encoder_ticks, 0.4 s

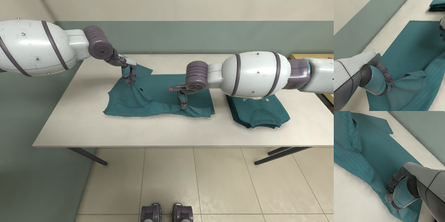R joints 103 45 -101 121 -126 74 -107, 586 -87 885, -27 -8 -96, 95 15 -28, 0, tips 22 52 150, 31 70 154, 6 67 152. L joints 112 55 -100 111 70 -59 37, 684 196 963, -18 8 -98, -89 41 20, 0, tips 21 -47 154, 29 -65 155, 6 -61 155. Torso joints 486. Base. Head 0 56. Camera 182 0 1438, 56 0 -83, 0 -100 0
3219,2555,901,3420,616,2886,834,0,22,52,150,31,70,154,6,67,152,3318,2679,906,3313,2849,1379,2471,0,21,-47,154,29,-65,155,6,-61,155,486,0,0,2048,2049,2687

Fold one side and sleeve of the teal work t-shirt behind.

3197,2583,903,3506,535,2915,949,0,24,68,144,29,53,147,6,63,151,3343,2716,920,3390,2847,1285,2595,0,24,-78,142,29,-44,147,7,-52,151,485,0,0,2048,2050,2686
